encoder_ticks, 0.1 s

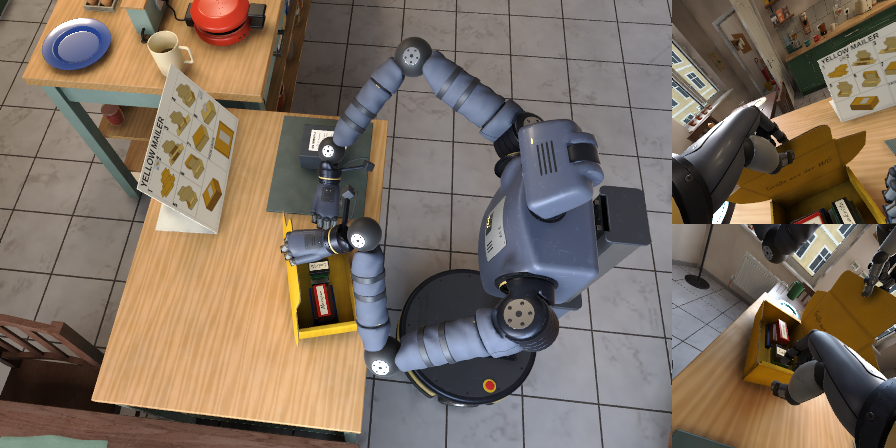R joints 108 31 -137 91 2 34 80, 520 -59 968, 0 26 -97, 0 97 26, 17, tips 15 25 124, 15 70 126, 6 43 74, -10 40 66, -21 39 60. L joints 57 15 -38 115 10 -108 57, 587 82 1146, 35 -13 -93, -92 -24 -31, 0, tips 15 -35 124, 16 -56 126, 6 -43 74, -10 -41 66, -21 -39 60. Torso joints 731. Base. Camera 398 551 2304, 8 -42 -90, -99 -12 -3
3279,2405,490,3089,2073,2431,2955,17,15,25,124,15,70,126,6,43,74,-10,40,66,-21,39,60,2693,2214,1615,3356,2164,824,2700,0,15,-35,124,16,-56,126,6,-43,74,-10,-41,66,-21,-39,60,731,0,0,2048

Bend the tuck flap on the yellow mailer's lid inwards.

3268,2407,501,3092,2058,2423,2964,17,15,25,124,14,70,126,6,43,74,-10,40,67,-21,39,60,2687,2217,1609,3364,2154,830,2704,0,15,-40,124,16,-55,126,6,-43,75,-10,-40,66,-21,-39,60,732,0,0,2048
